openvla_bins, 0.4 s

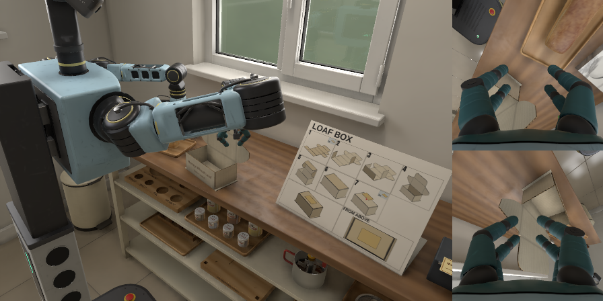R 22 -39 1145, -2 58 81, -100 7 -7, 28, tips 18 -22 131, 19 22 131, -19 22 131, -19 -22 131. L -182 -90 1366, 0 87 48, 7 -48 87, 60, tips 19 39 131, 19 -38 132, -19 -38 131, -19 38 131. Base. Camera 718, 2 -87 -48

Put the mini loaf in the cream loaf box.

147 128 138 119 77 99 65 128 128 128 128 128 128 128 128 128 128 128 128 103 115 165 128 176 159 178 128 128 128 128 128 128 128 128 128 128 128 128 128 128 128
